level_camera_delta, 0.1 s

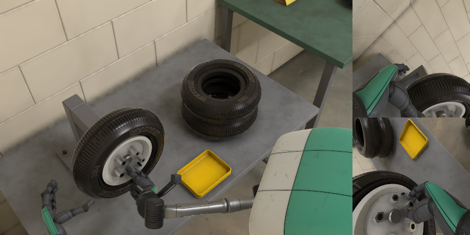R -171 982 670, -65 0 76, 34 90 29, 23, tips 15 28 125, 24 65 126, 6 66 125, -10 40 66, -21 39 59. L -329 934 576, 48 1 88, 88 -1 -48, 96, tips 15 21 118, 21 -115 119, 4 -115 120, -13 -116 117, -28 -113 96. Base. Camera 1208, -3 74 67, 100 4 0

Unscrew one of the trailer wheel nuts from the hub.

R500499500460500547491t500505500i500494500m500495500r500500500l501500500 L500500500t500499500i500500500m500501500r500500500l500501500 B500500500
